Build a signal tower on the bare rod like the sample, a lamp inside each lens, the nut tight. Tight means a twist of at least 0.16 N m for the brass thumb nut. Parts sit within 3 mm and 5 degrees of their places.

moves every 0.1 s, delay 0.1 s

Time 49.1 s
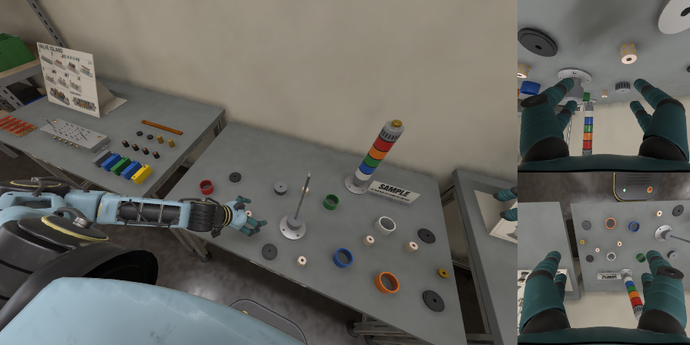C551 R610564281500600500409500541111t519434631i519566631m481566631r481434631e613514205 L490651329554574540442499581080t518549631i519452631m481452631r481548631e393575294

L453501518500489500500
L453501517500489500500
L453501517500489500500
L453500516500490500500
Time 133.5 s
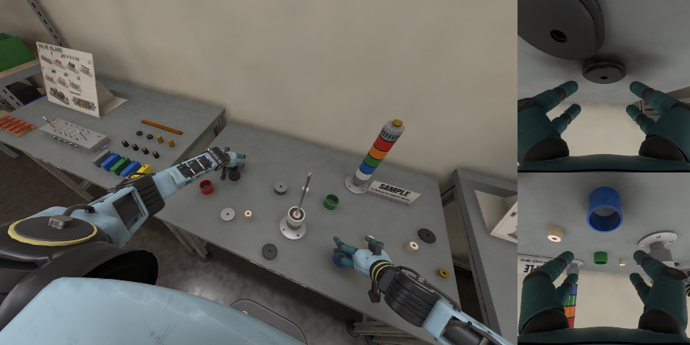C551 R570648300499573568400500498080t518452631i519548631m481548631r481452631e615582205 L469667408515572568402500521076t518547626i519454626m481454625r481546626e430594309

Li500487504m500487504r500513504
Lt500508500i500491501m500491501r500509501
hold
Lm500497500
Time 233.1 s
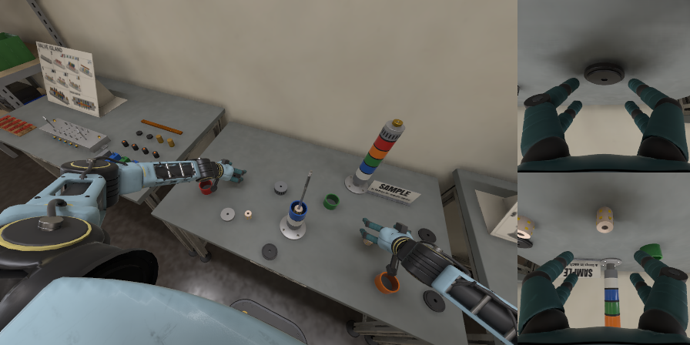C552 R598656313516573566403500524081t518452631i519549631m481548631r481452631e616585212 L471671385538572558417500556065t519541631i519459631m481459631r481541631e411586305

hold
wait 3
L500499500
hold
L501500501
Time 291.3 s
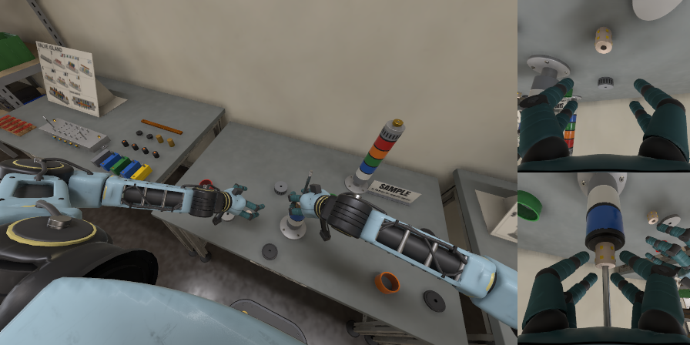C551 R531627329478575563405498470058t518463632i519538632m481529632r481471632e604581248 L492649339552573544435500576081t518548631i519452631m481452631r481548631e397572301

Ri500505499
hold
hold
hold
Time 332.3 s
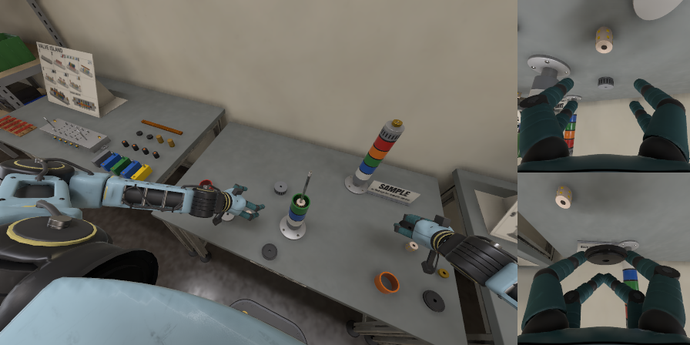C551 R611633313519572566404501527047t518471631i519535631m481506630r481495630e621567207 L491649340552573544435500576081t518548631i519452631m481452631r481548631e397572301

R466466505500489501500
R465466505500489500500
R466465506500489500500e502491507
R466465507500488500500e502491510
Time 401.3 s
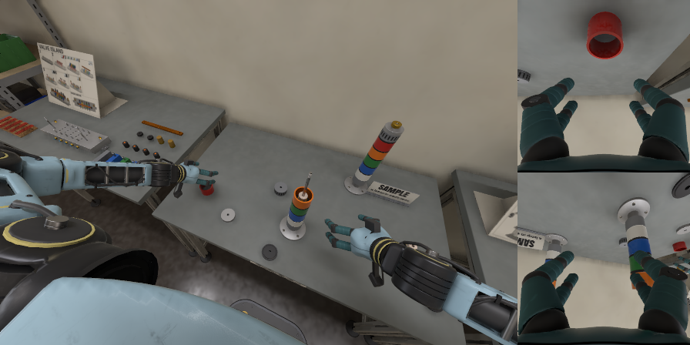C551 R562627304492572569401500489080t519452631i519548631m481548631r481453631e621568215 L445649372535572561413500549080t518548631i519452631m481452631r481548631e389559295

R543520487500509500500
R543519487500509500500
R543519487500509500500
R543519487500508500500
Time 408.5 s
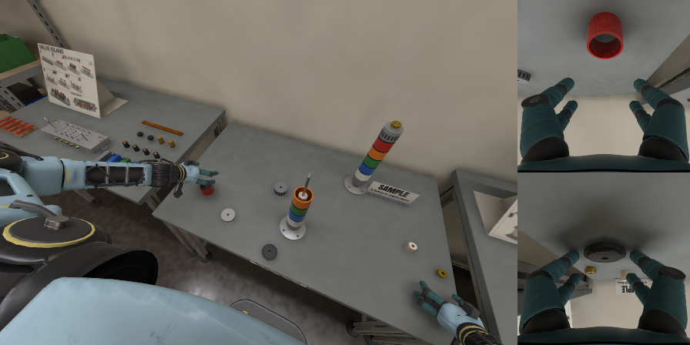C551 R633671269529572563409500541064t519461631i519542631m481541631r481458631e620566194 L445649373534572561413500549080t518548631i519452631m481452631r481548631e389559295

Rt500505500i500494500m500495500r500504500
Rt500505500m500495500r500504500
Rt500505500i500495500m500495500r500505500
Rt500505500i500495500m500495500r500505500
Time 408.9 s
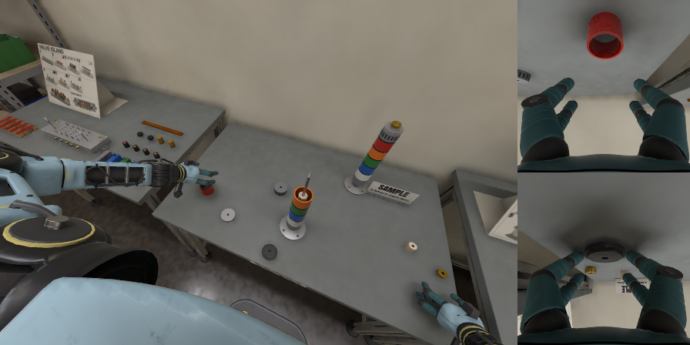C551 R633671269529572563409500541054t519467631i519537631m481535631r481463631e620566194 L445649373534572561413500549080t518548631i519452631m481452631r481548631e389559295

Rt500505500i500495500m500495500r500505500
Rt500500501i500499500m500495500r500505500
Rt500499500m500495500r500505500
Rm500495500r500505500
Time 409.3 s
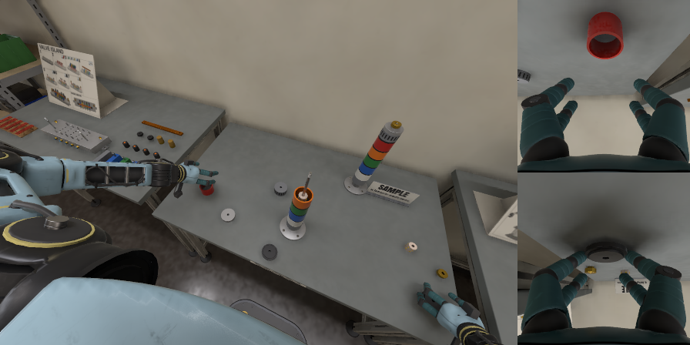C551 R633671269529572563409500541050t518469631i519536631m481531631r481467631e620566194 L445649373534572561413500549080t518548631i519452631m481452631r481548631e389559295

R500500500m500495500r500506500
Rm500495500r500506499
Rm500495500r500506499
Rm500495500r500506500
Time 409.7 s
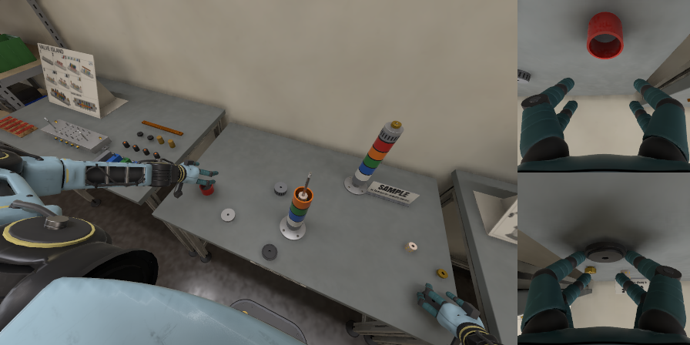C551 R633671269529572563409500541052t518468631i519536631m481524631r481474631e620566194 L445649373534572561413500549080t518548631i519452631m481452631r481548631e389559295

Rm500495500
Rm500495500r500505500
Rm500495500r500505500
Rm500495500r500505500
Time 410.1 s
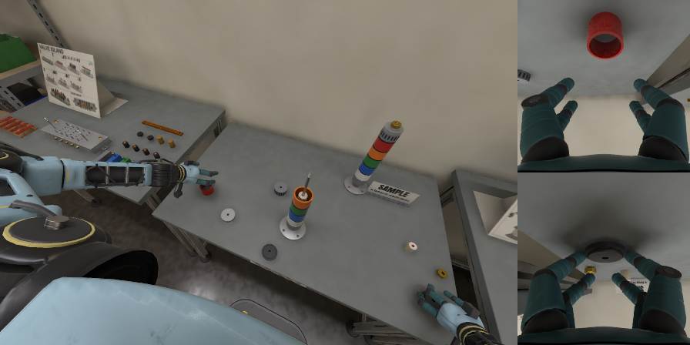C551 R633671270529572563409500541052t518468631i519536631m481519631r481480631e620566194 L445649373534572561413500549080t518548631i519452631m481452631r481548631e389559295

Rm500495500r500505500
Rm500495500r500505500
Rm500495500r500505500
Rm500495500r500505500
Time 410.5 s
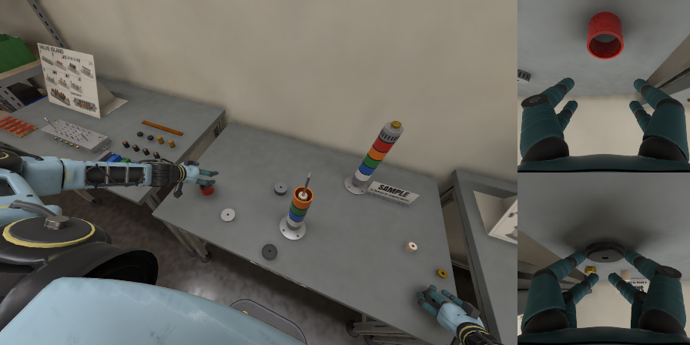C551 R633671270529572563409500541052t518468631i519536631m481513631r481486631e620566194 L445649373534572561413500549080t518548631i519452631m481452631r481548631e389559295

Rm500495500r500505500
Rm500495500r500505500
Rm500495500r500505500
Rr500505500
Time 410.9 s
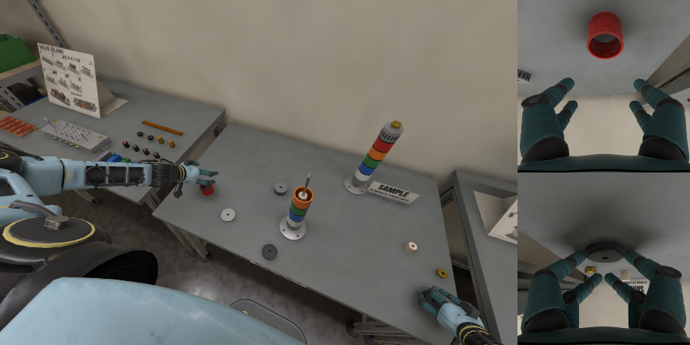C551 R633671270529572563409500541052t518468631i519536631m481507631r481492631e620566194 L445649373534572561413500549080t518548631i519452631m481452631r481548631e389559295

Rt500503500i500494500m500496498r500504498
Rt500504500
Ri500493499m500495497r500504497
Rt500504500i500494500
Rt500504499
hold
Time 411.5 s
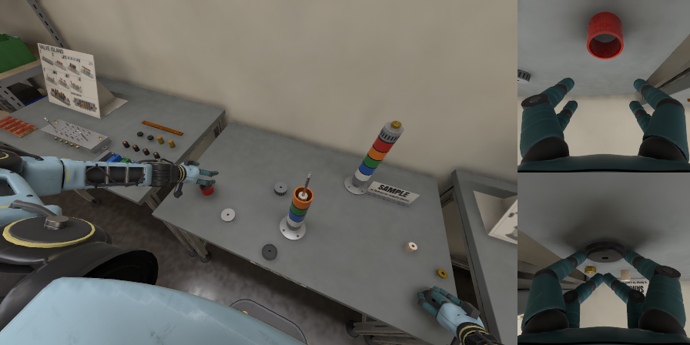C551 R633671270529572563409500541049t518469631i519535631m481506631r481493630e620566194 L445649373534572561413500549080t518548631i519452631m481452631r481548631e389559295

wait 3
R500501499
hold
R500502499
hold
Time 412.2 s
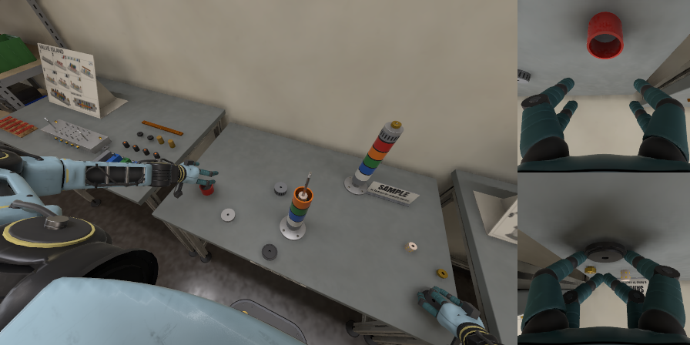C551 R633671270529572563409500541049t518469631i519535631m481506631r481493630e620566194 L445649373534572561413500549080t518548631i519452631m481452631r481548631e389559295

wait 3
Ri500493499m500495498r500505498
hold
hold
R500501499
R500498499
R500495500
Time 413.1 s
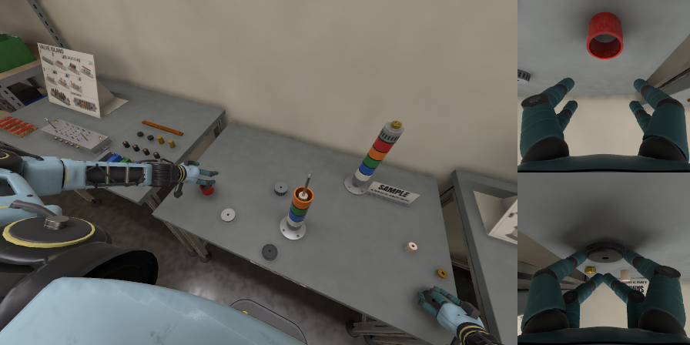C551 R633671270529572563409500541049t518469631i519535631m481505631r481493630e620566194 L445649373534572561413500549080t518548631i519452631m481452631r481548631e389559295

R500489505
R500485512
R500484521
R500486529
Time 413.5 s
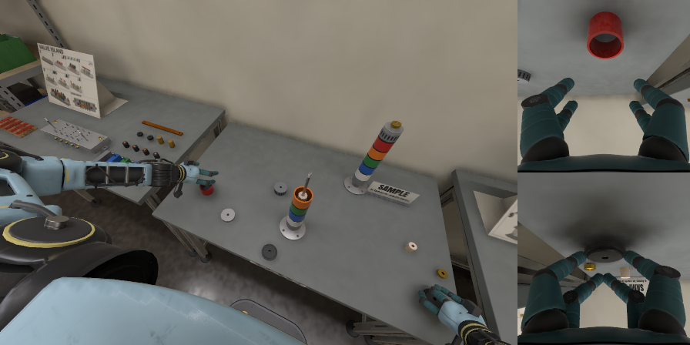C551 R633668271529572563409500541049t518469631i519535631m481505631r481493630e619565194 L445649373534572561413500549080t518548631i519452631m481452631r481548631e389559295

R501488534
R501488535
R501487536
R501487536
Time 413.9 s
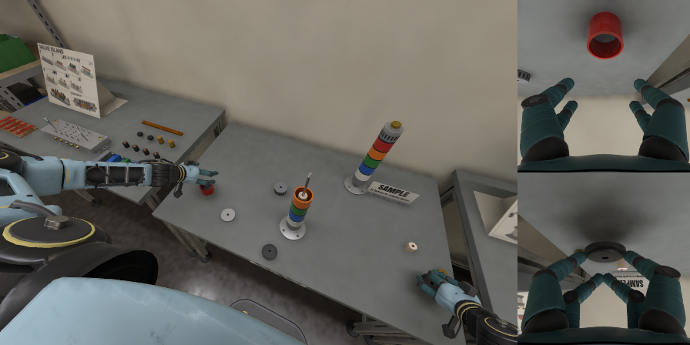C551 R633663283529572563409500541049t518469631i519535631m481505631r481493630e621566199 L445649373534572561413500549080t518548631i519452631m481452631r481548631e389559295

R502489537
R503492537
R502495538
R501497537
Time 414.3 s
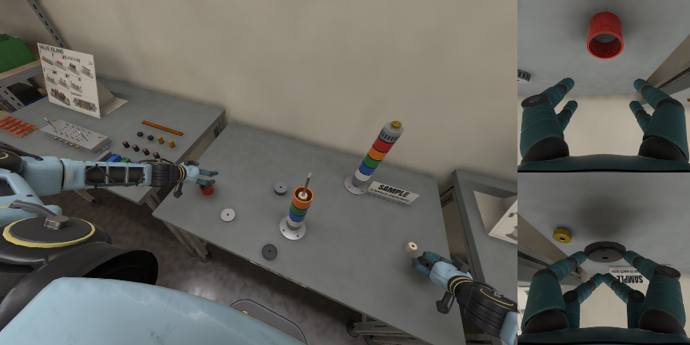C551 R634660295529572563409500541049t518469631i519535631m481505631r481493630e621568207 L445649373534572561413500549080t518548631i519452631m481452631r481548631e389559295

R501499534
R501501529
R501504519
R501506509
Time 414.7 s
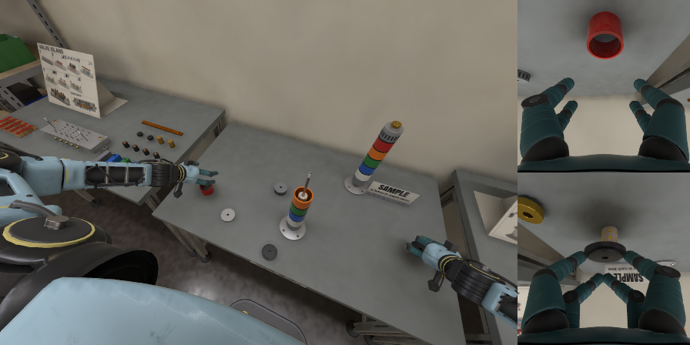C551 R635660307529572563409500541049t518469631i519535631m481505631r481493630e620571215 L445649372534572561413500549080t518548631i519452631m481452631r481548631e389559295

R500505502
R500503499e500500504
hold
hold
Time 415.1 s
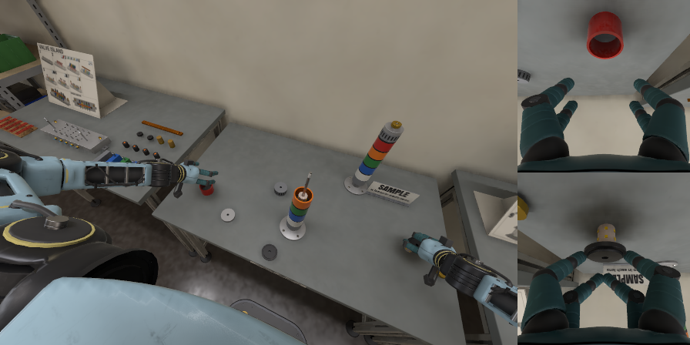C551 R635662308529572563409500541049t518469631i519535631m481505631r481493630e620571216 L445649372534572561413500549080t518548631i519452631m481452631r481548631e389559295

hold
hold
hold
R500501499t500503500i500495500m500496499r500504499
R499501499
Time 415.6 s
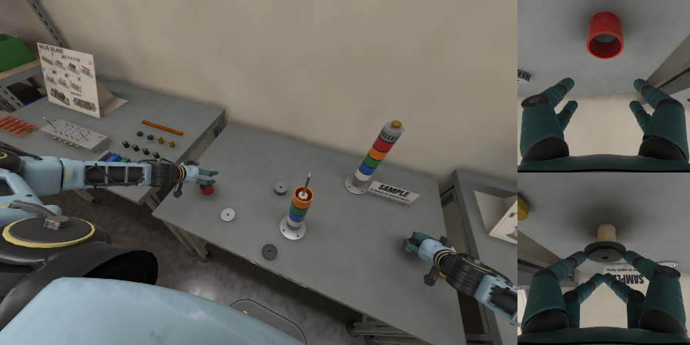C551 R635662308529572563409500541049t518469631i519535631m481506631r481493631e620571216 L445649372534572561413500549080t518548631i519452631m481452631r481548631e389559295

R499502499m500497499
R499502499i500496500
R499503499r500503499
R500503499t500502500
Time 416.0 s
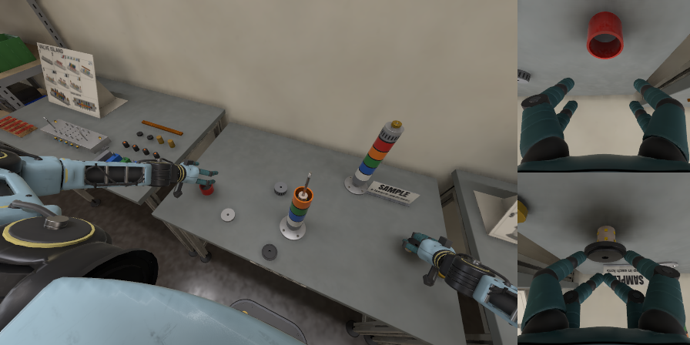C551 R635663308529572563409500541049t518469631i519535631m481506631r481493631e620572217 L445649372534572561413500549080t518548631i519452631m481452631r481548631e389559295

hold
R500502498
R500503499
R500504499
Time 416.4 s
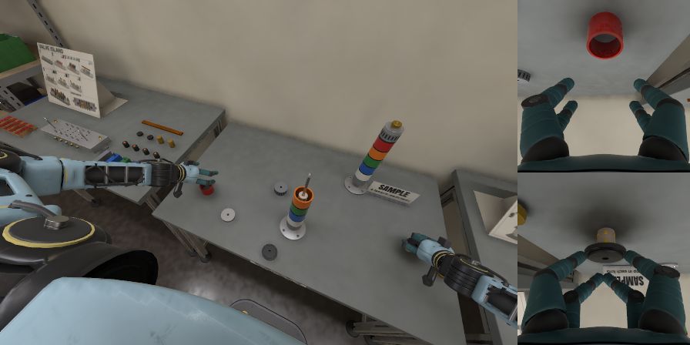C551 R635664308529572563409500541050t518469631i519535631m481506631r481493631e620572217 L445649372534572561413500549080t518548631i519452631m481452631r481548631e389559295

R500503500
R500502499
hold
R500501499
hold
